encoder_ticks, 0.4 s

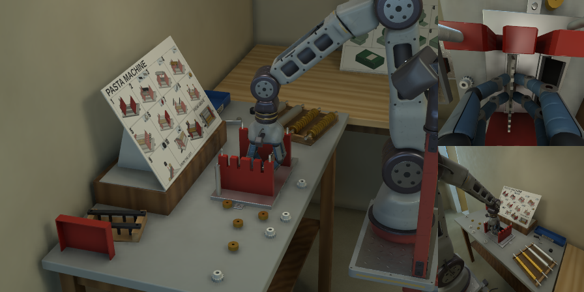R joints -9 1 129 0 48 4, 682 57 47, 2 0 -100, 100 8 2, 4, tips 19 -8 146, 18 11 146, -18 9 147, -18 -11 146. Torso joints 209. Base. Camera 191 1615 976, 33 -82 -46, -94 -35 -5
1947,2065,3519,2049,2596,2098,4,19,-8,146,18,11,146,-18,9,147,-18,-11,146,209,0,0,2048

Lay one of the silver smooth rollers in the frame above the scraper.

1947,2065,3519,2049,2596,2098,36,19,-25,146,18,27,146,-18,25,146,-18,-27,147,209,0,0,2048
